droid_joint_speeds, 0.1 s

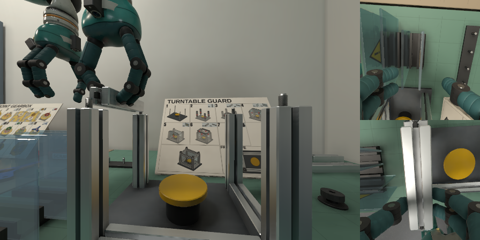R joints 134 21 -70 84 -70 97 4, 373 134 213, 2 -1 -100, 0 -100 1, 24, tips 0 -21 145, 12 20 146, -12 20 146. L joints 139 90 -95 105 -64 98 43, 448 315 236, 0 0 -100, 100 1 0, 56, tips 0 37 145, 12 -35 146, -12 -36 147. Torso joints 419. Base. Head 6 0. Camera 191 9 174, 100 10 0, 10 -100 0

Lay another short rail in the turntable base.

[-0.03, -0.01, -0.02, 0.02, -0.02, -0.03, 0.02, 0.93, 0.000, 0.000, 0.000, 0.000, 0.000, 0.000, 0.000, 0.000, 0.000, 0.00, 0.01, 0.00, 0.00, 0.00, 0.00, 0.00, 0.56, 0.000, 0.000, 0.000, 0.000, 0.000, 0.000, 0.000, 0.000, 0.000, 0.000, 0.000, 0.000, 0.00, 0.00, 0.00]
